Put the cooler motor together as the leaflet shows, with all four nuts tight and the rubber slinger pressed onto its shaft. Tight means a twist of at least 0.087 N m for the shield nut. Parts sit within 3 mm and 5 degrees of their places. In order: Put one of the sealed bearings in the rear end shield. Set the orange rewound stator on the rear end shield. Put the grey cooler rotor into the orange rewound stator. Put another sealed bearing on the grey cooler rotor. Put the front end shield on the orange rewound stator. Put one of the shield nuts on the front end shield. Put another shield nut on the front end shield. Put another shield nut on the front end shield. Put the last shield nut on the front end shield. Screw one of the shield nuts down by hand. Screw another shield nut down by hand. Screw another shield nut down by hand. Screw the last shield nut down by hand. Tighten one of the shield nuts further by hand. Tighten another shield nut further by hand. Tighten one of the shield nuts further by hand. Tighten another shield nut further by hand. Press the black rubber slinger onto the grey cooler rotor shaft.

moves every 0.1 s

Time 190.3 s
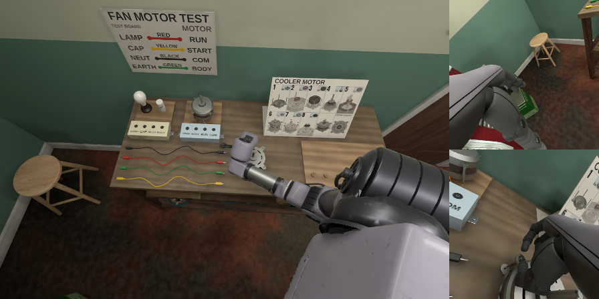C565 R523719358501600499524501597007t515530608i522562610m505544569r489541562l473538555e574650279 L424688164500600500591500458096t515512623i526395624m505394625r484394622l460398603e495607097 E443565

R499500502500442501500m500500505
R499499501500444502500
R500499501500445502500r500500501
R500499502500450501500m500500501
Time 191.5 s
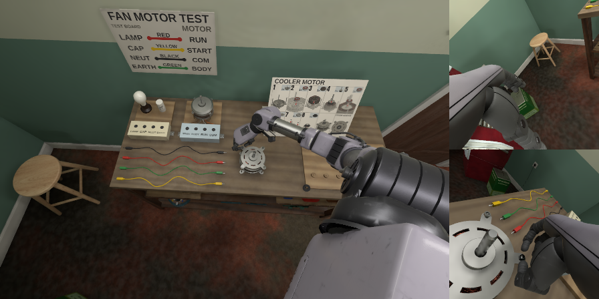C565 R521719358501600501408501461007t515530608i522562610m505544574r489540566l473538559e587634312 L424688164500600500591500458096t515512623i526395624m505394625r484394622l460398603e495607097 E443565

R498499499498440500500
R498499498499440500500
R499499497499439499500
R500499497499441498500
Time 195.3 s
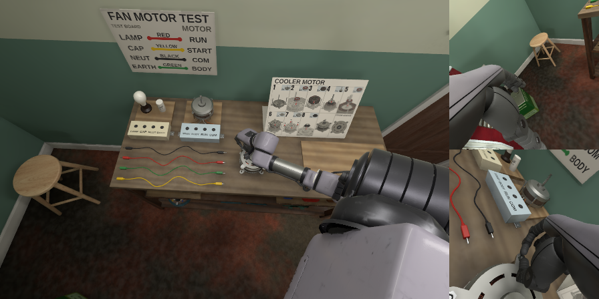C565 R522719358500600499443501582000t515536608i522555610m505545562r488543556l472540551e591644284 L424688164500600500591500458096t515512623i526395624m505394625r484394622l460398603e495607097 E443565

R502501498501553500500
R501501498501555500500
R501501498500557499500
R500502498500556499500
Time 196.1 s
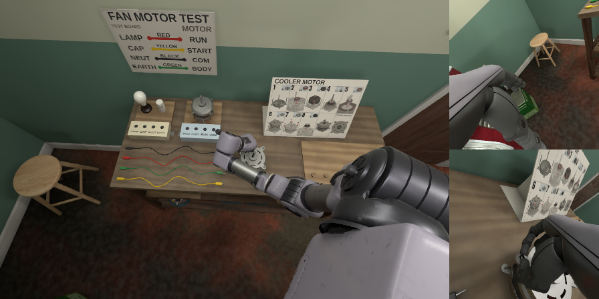C565 R523719357499600500586501550000t514535608i522554610m505545562r488543556l472540551e555651285 L424688164500600500591500458096t515512623i526395624m505394625r484394622l460398603e495607098 E443565

R500501499t500499500i500501500
hold
Rt500498500i500501500
Ri500502500
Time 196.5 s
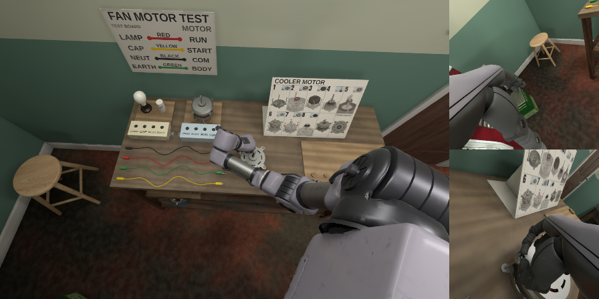C565 R523719357499600500591500543001t514534608i522555609m505545562r488543556l472540551e553651287 L424688164500600500591500458096t515512623i526395624m505394625r484394622l460398603e495607097 E443565

Rt500496500i500504500
Rt501496500i501507500m500499504r500498504l500499503
Rt501497500m500498507r500497506l500499504
Rt501499500m500499508r500498507l500499504
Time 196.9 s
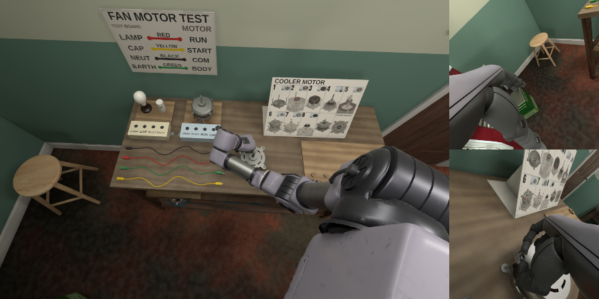C565 R523719357500600500591500543007t515530608i522562609m505544566r488541559l472540553e553651287 L424688164500600500591500458096t515512623i526395624m505394625r484394622l460398603e495607097 E443565

Rm500500506r500499506l500499504
Rm500500505r500500504l500499504
R500499500r500500503l500499504
R500495500m500500502
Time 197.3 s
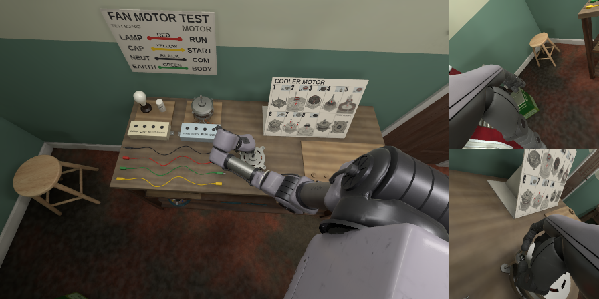C565 R523719357500600500591500543008t515530608i522563609m505543573r489540565l473538558e553651287 L424688164500600500591500458096t515512623i526395624m505394625r484394622l460398603e495607097 E443565

R500491500l500499501
R500486500
R500485500
R500491500
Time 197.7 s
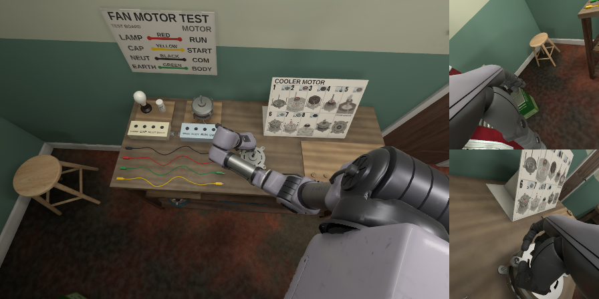C565 R523714356500600500591500543008t515530608i522563609m505543574r489540566l473537559e554651286 L424688164500600500591500458096t515512623i526395624m505394625r484394622l460398603e495607097 E443565

hold
R500500500
hold
R500499500500497500500
R499496498500486500500
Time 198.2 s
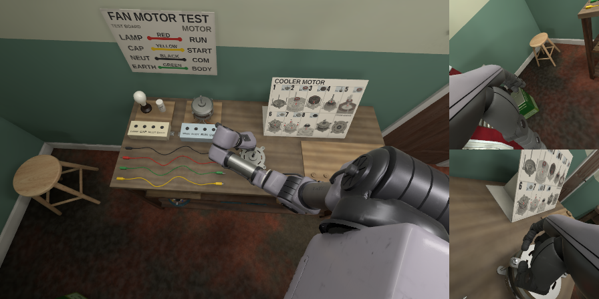C565 R523713357500600500590500544008t515530608i522563609m505543574r489540566l473537559e555651286 L424688164500600500591500458096t515512623i526395624m505394625r484394622l460398603e495607097 E443565

R499493494500473500500
R499493489500462500500
R499494485500456500500
R499496483500454500500
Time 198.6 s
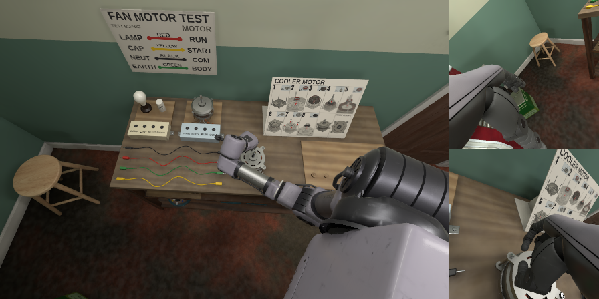C565 R522710353500600500558500582008t515530608i522563609m505543574r489540566l473537559e567652276 L424688164500600500591500458096t515512623i526395624m505394625r484394622l460398603e495607097 E443565

R499497482500453501500
R500498482500453501500
R501499483500454501500
R502500483500453501500
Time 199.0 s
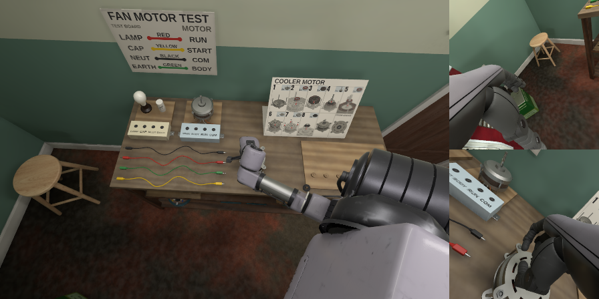C565 R522709345501600500492500600008t515530608i522563609m505543574r489540566l473537559e586648269 L424688164500600500591500458096t515512623i526395624m505394625r484394622l460398603e495607097 E443565

R504500484500453501500
R505500485499453501500
R506501486499454501500
R508501488499456501500
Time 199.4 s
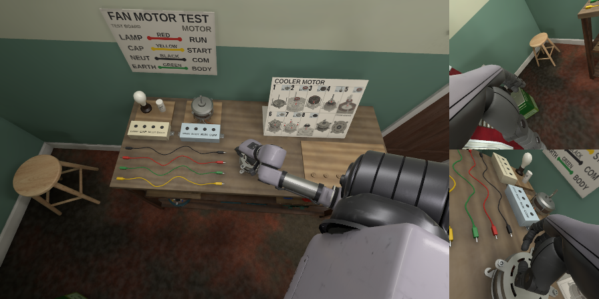C565 R524710339501600500430501572008t515530608i522563609m505543574r489540566l473537559e603639274 L424688164500600500591500458096t515512623i526395624m505394625r484394622l460398603e495607097 E443565

R509502490499457501500
R509501491499458501500
R510501492499461501500
R510502493499462501500
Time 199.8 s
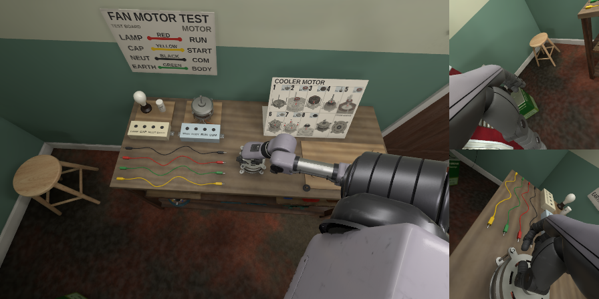C565 R528710335501600501402500519008t515530608i522563609m505543574r489540566l473537559e613628290 L424688164500600500591500458096t515512623i526395624m505394625r484394622l460398603e495607097 E443565

R512502495498462500500
R513502496498460500500
R514502496499458500500
R515502496499456500500
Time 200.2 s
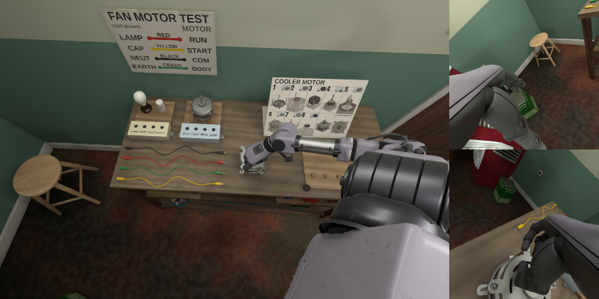C565 R533711332500600501408501461008t515530608i522563609m505543574r489540566l473537559e612621305 L424688164500600500591500458096t515512623i526395624m505394625r484394622l460398603e495607097 E443565

R516502497498455499500
R517502499498454499500
R517502500499453499500
R517502500499453499500
